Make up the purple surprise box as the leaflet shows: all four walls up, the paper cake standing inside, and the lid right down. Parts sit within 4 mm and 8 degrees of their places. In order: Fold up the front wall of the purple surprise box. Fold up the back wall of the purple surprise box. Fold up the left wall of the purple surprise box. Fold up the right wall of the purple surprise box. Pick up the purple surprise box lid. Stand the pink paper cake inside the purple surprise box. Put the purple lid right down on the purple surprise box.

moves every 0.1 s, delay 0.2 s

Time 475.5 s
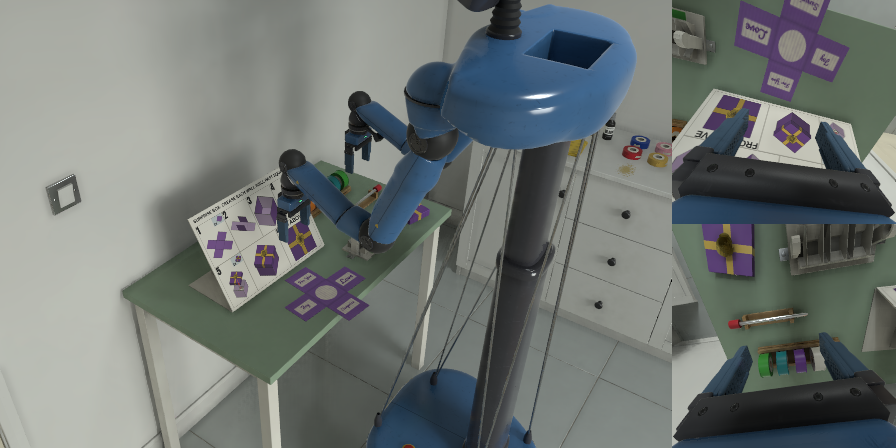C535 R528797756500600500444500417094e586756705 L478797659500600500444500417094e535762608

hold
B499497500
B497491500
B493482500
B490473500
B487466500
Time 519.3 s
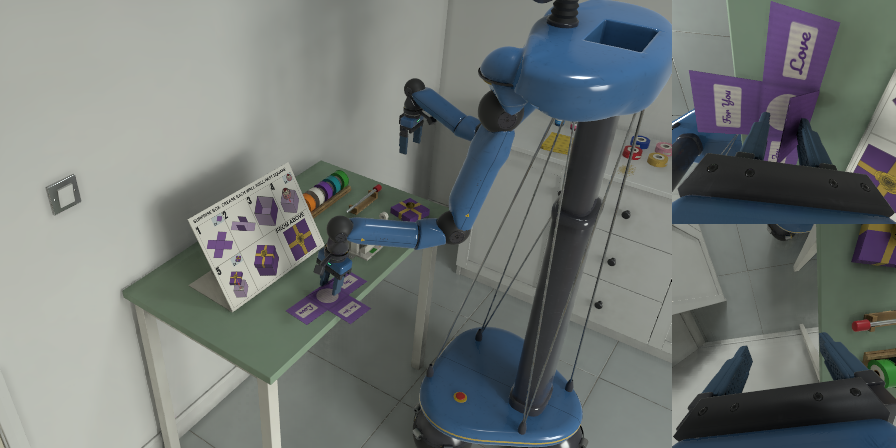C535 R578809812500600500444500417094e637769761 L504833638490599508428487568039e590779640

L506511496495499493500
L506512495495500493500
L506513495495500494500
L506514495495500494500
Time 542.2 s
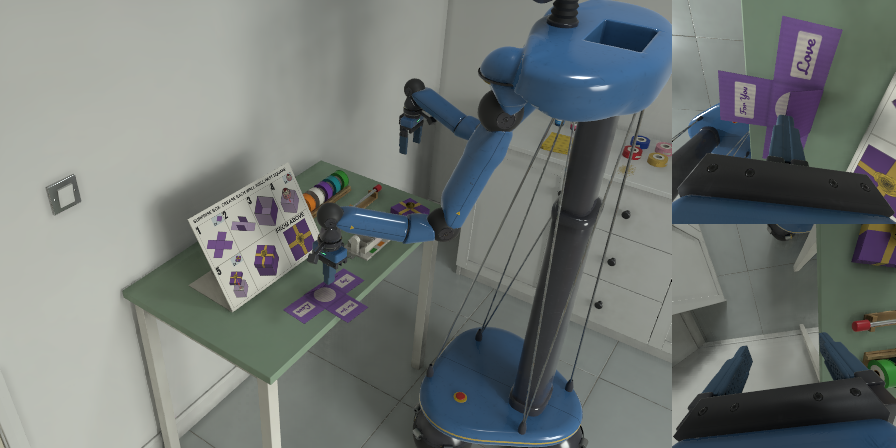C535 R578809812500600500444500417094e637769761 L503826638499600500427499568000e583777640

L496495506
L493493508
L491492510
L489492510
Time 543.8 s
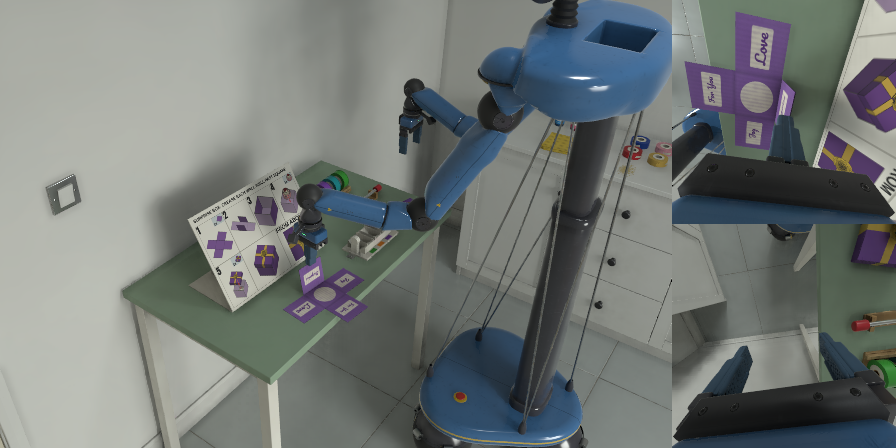C535 R578809812500600500444500417094e637769761 L490819651500600500427500568000e569771645

hold
hold
hold
L501500497500498501500
L503499494501495502514
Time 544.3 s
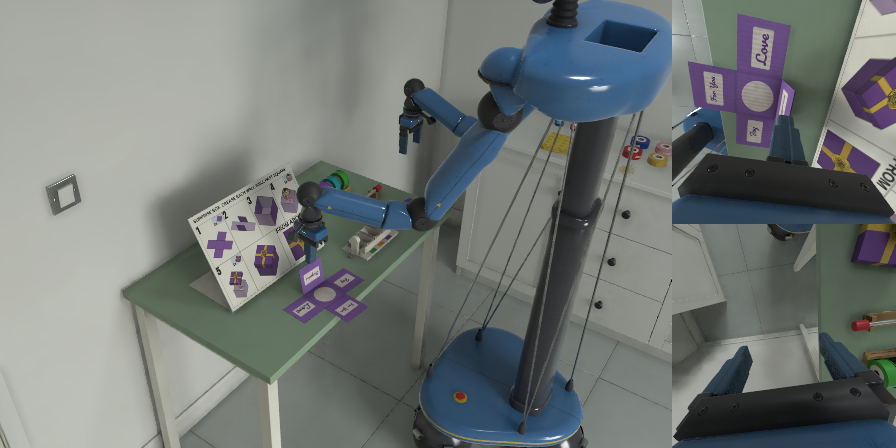C535 R578809812500600500444500417094e637769761 L490817650500600500427500568000e569771645

L506498490502491503507
L508498487503489503510
L511499486504486504500
L512499485504484504513
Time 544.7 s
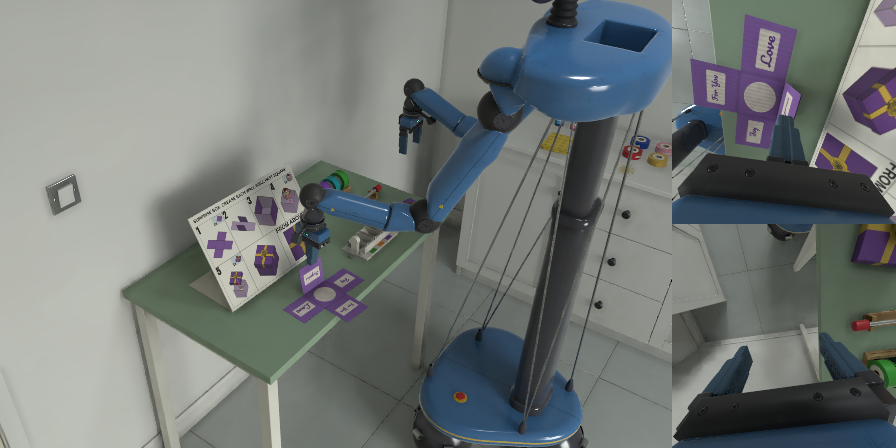C535 R578809812500600500444500417094e637769761 L491817648497600501422497562000e571772643

L513499485505484503500
L514499485505484503513
L515499486505484503500
L516499487505484502505
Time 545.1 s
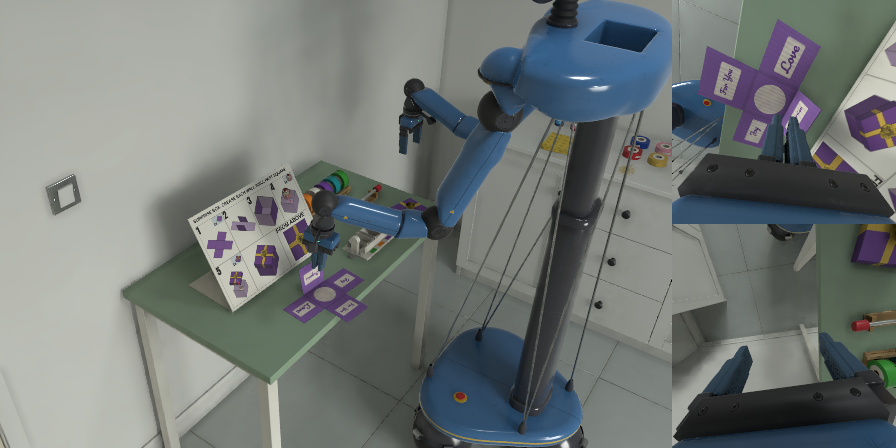C535 R578809812500600500444500417094e637769761 L496817641491599507410489543013e580775640

L517500488506484502500
L517500488506484501503
L516501489506484501500
L516502490507484501504
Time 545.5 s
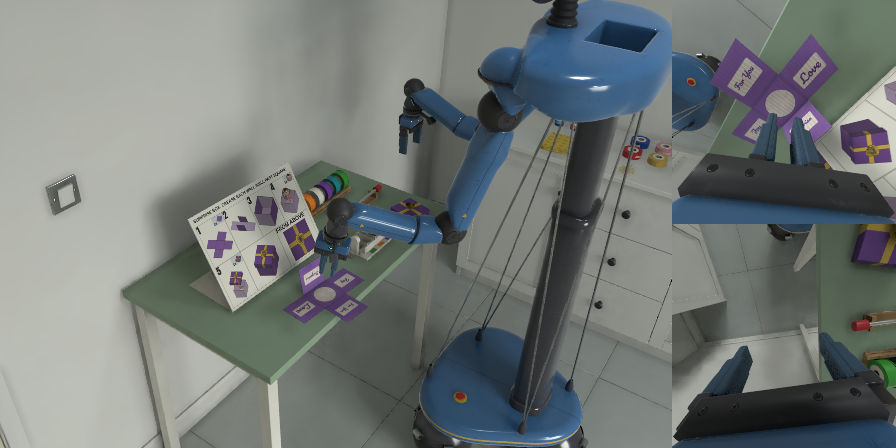C535 R578809812500600500444500417094e637769761 L503816636485598512403483518022e589778639

L515501491507485500500
L514500492507485500503
L514501493507484499500
L514500493507484499500
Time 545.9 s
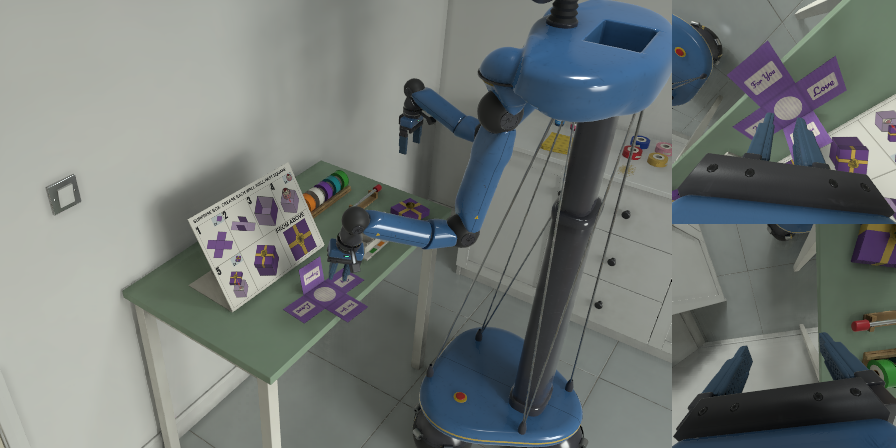C535 R578809812500600500444500417094e637769761 L510817631480596518402481492029e597780638

L513499493507485500500
L513499494508485500505
L511498495508485499500
L510498496508485499500
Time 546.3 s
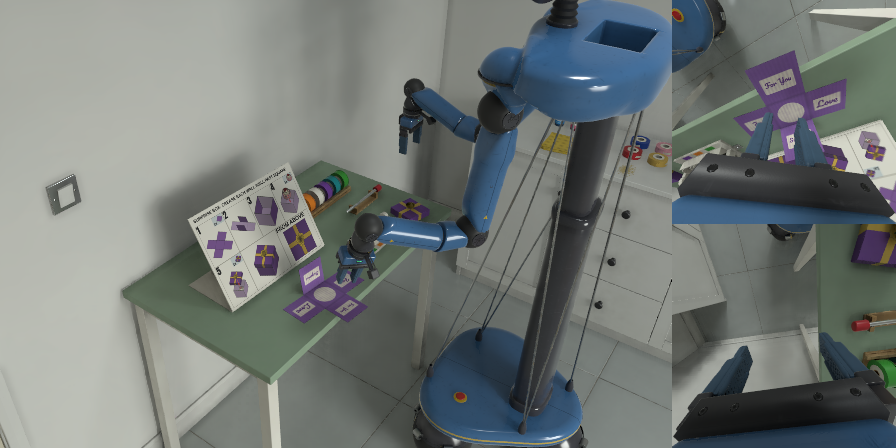C535 R578809812500600500444500417094e637769761 L516817628476594523407484467032e604781639

L508499495509485499500
L507499495509486499500
L505497494509486499500
L504496494509485499503
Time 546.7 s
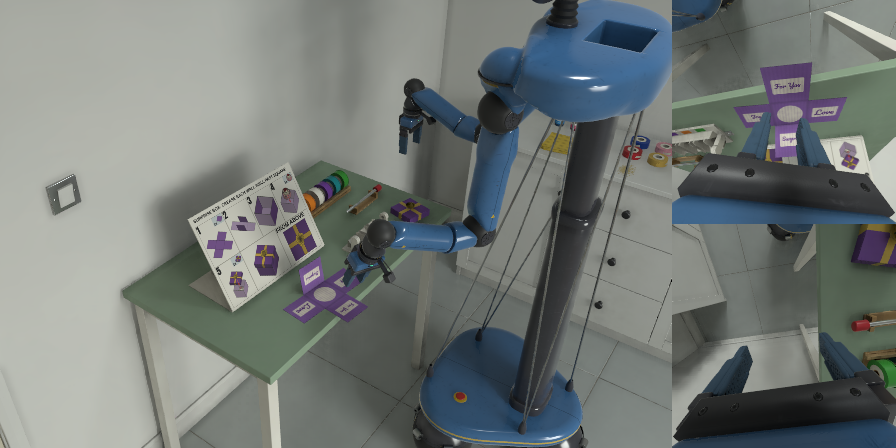C535 R578809812500600500444500417094e637769761 L520816626471591529417491445037e609781641

L503495493509485500500
L502494492509486500500
L501494491509486500500
L500495490510486499500
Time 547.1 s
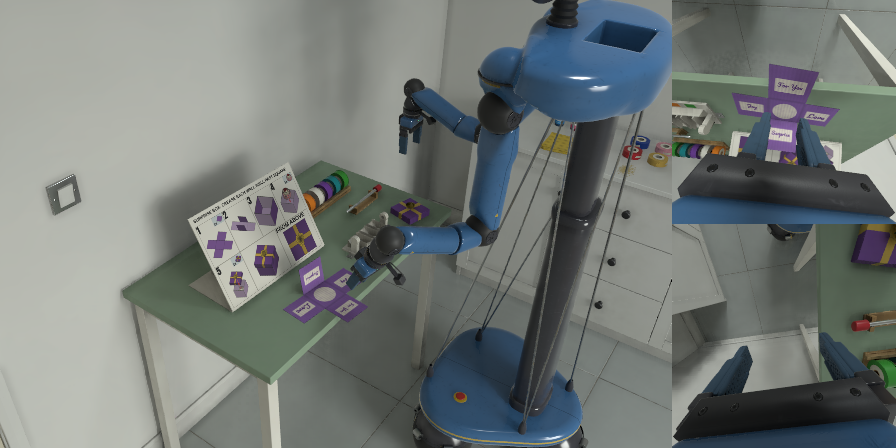C535 R578809812500600500444500417094e637769761 L522815623464587534432501427037e611781642

L500497491510487499500
L502499491511487499500
L503501492511487498500
L503501493511487497500
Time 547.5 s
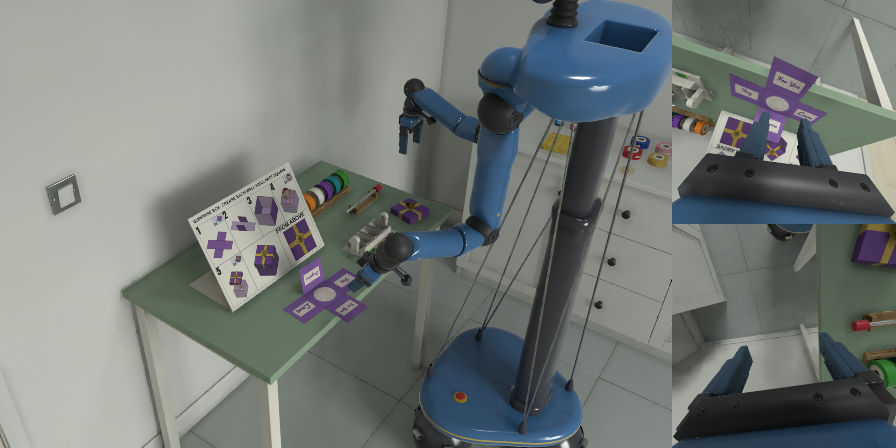C535 R578809812500600500444500417094e637769761 L523813619458582538449513415040e611781642

L503502494512488497500
L503504494512488497500
L503505494512488497500
L503506494512488497500
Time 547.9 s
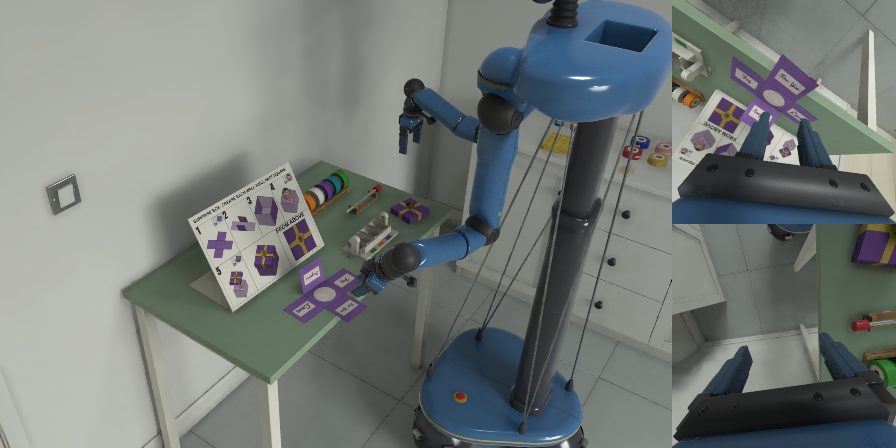C535 R578809812500600500444500417094e637769761 L524813616453576544467531411040e611781642

L503506494512489496500
L503506494512489496500
L503506495513489497500
L504506496513489497500
